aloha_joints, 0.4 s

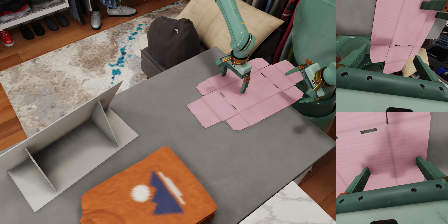R joints 103 33 -113 105 -117 79 52, 481 -124 15, 0 0 -100, -2 -100 0, 110. L joints 83 51 -88 137 92 -66 103, 356 77 81, 1 -57 -82, 0 -82 57, 110. Torso joints 255. Base. Camera 1216 447 925, -36 -51 -78, -82 57 0
[1.441, 0.887, -1.539, 2.394, 1.609, -1.148, 1.804, 1.00, 1.802, 0.569, -1.976, 1.838, -2.046, 1.386, 0.909, 1.00, 0.255, 0.000, 0.000, 0.000]

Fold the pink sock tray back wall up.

[1.392, 0.873, -1.556, 2.364, 1.586, -1.126, 1.716, 1.00, 1.800, 0.570, -1.976, 1.839, -2.045, 1.383, 0.909, 1.00, 0.255, 0.000, 0.000, 0.000]
